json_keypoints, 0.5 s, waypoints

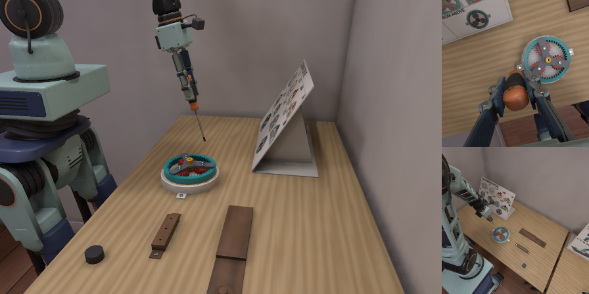R 348 161 233, 24 0 -97, -3 -100 -1, 31. Base. Camera 600 -701 466, -17 89 -42, 98 19 -1
{"arm": {"points": [319.4, 160.3, 350.1, 348.5, 186.3, 233.8, 346.8, 134.9, 233.2]}, "base": [0.0, 0.0, 0.000]}

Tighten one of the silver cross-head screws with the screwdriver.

{"arm": {"points": [345.1, 97.0, 351.7, 346.5, 117.6, 231.8, 344.5, 77.5, 231.6]}, "base": [0.0, -0.2, 0.000]}
